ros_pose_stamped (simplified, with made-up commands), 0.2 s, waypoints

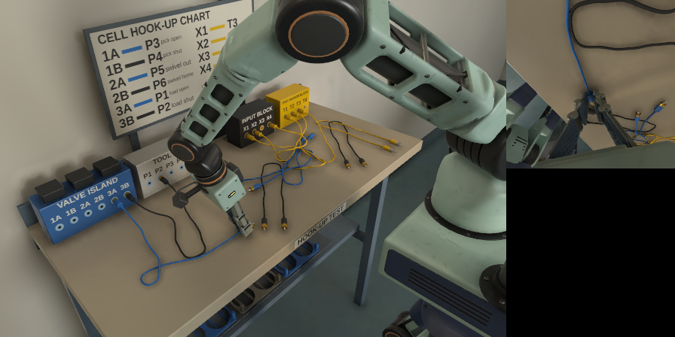R 422 184 23, -3 -34 -94, 100 -9 0, 13. Base. Camera -90 613 620, 61 -56 -55, -69 -72 -4
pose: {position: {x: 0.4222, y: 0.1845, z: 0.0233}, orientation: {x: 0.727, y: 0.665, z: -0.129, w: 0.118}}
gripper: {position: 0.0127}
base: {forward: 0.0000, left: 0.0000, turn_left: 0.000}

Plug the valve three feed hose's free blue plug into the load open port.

pose: {position: {x: 0.4229, y: 0.1852, z: 0.0453}, orientation: {x: 0.726, y: 0.665, z: -0.128, w: 0.118}}
gripper: {position: 0.0000}
base: {forward: -0.0005, left: 0.0002, turn_left: 0.000}
